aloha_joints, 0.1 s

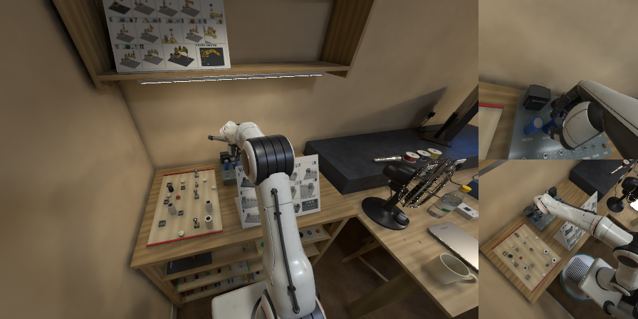R joints 1 32 82 -39 43 37, 796 -52 939, -1 2 -100, 86 -51 -2, 16, tips 22 46 176, 34 82 178, 8 85 177, -15 61 80, -31 59 72. Torso joints 465. Base. Camera 24 133 1545, 77 -21 -61, -27 -96 0
[0.013, 0.562, 1.428, -0.688, 0.749, 0.653, 0.12, 0.022, 0.046, 0.176, 0.034, 0.082, 0.178, 0.008, 0.085, 0.177, -0.015, 0.061, 0.080, -0.031, 0.059, 0.072, 0.465, 0.000, 0.000, 0.000]

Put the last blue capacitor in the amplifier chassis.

[0.013, 0.577, 1.422, -0.687, 0.761, 0.652, 0.01, 0.025, 0.076, 0.165, 0.031, 0.065, 0.172, 0.008, 0.071, 0.171, -0.014, 0.061, 0.080, -0.031, 0.059, 0.072, 0.464, 0.000, 0.000, 0.000]
